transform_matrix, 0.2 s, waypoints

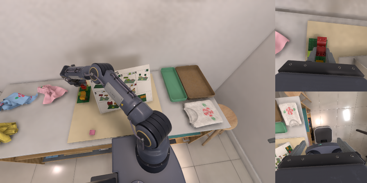R 375 32 485, 0 0 -100, 0 -100 0, 110. L -375 704 103, 0 33 -94, 100 -1 0, 31. Base. Head 82 55. Camera -20 74 832, 8 57 -82, 99 -14 0
right matrix: 1.000 -0.001 0.000 0.375 -0.001 -1.000 -0.002 0.032 0.000 0.002 -1.000 0.485; gripper: 0.110
left matrix: 0.008 1.000 0.000 -0.375 0.945 -0.008 0.328 0.704 0.328 -0.002 -0.945 0.103; gripper: 0.031
base: 0.000 0.000 0.000
head: 1.430 0.961

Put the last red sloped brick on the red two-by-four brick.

right matrix: 1.000 -0.001 -0.002 0.375 -0.001 -1.000 -0.001 0.032 -0.002 0.001 -1.000 0.485
left matrix: 0.008 1.000 0.000 -0.375 0.945 -0.008 0.328 0.704 0.328 -0.002 -0.945 0.102; gripper: 0.000
